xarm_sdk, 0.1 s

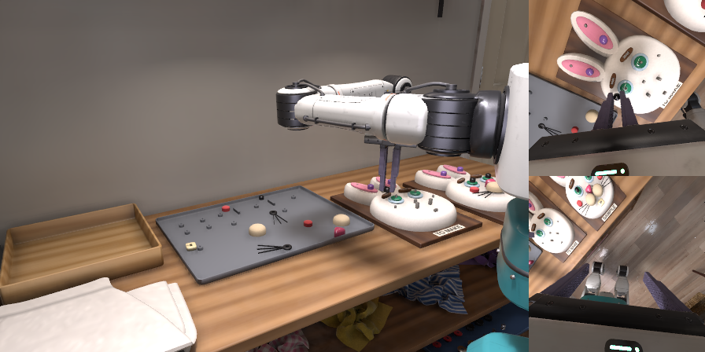R 371 -32 1091, 0 0 -100, 0 -100 0, 128. L 406 380 852, 0 0 -100, 1 -100 0, 15. Base. Camera -638 216 1238, 84 43 -33, 45 -89 -3
right.set_servo_cartesian([371.1, -31.9, 1091.3, 180.0, 0.0, 0.0])
right.set_gripper_position(850)
left.set_servo_cartesian([405.5, 379.9, 851.7, -179.7, 0.0, 0.3])
left.set_gripper_position(100)
base.move(0.0, 0.0, 0.0)

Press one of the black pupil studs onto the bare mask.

right.set_servo_cartesian([370.7, -32.1, 1090.9, 180.0, 0.0, 0.0])
left.set_servo_cartesian([415.2, 357.9, 850.8, -180.0, -0.3, 0.3])
left.set_gripper_position(48)
